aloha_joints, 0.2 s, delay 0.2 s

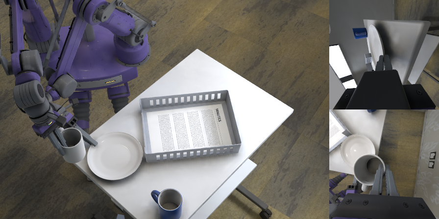R joints -4 12 81 12 66 135, 527 -92 985, 22 22 -95, 71 -71 0, 7. L joints -47 31 140 -71 94 10, 397 -14 808, 58 69 -44, -28 -33 -90, 3. Torso joints 208. Camera 1371 132 2225, -61 7 -79, 15 99 -2
[-0.827, 0.540, 2.441, -1.241, 1.634, 0.169, 0.04, -0.067, 0.215, 1.411, 0.215, 1.159, 2.356, 0.09, 0.208]

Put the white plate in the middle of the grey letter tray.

[-0.840, 0.448, 2.342, -1.254, 1.648, 0.172, 0.00, -0.065, 0.215, 1.409, 0.218, 1.161, 2.355, 0.00, 0.208]
